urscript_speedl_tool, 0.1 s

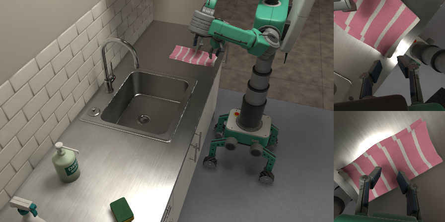R 185 1040 1707, -24 97 -8, -42 -3 91, 36. L 284 1044 1603, -7 98 16, 89 -1 45, 36. Base. Camera 1124, 0 69 73, 100 1 0

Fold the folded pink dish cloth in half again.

speedl(in_tool([-0.131, -0.067, -0.054, 0.12, 0.05, -0.72]), a=5) # right
rq_move(175) # right
speedl(in_tool([0.042, 0.014, 0.013, -0.09, 0.10, 0.65]), a=5) # left
rq_move(176) # left
set_base([0.000, 0.000, 0.00])
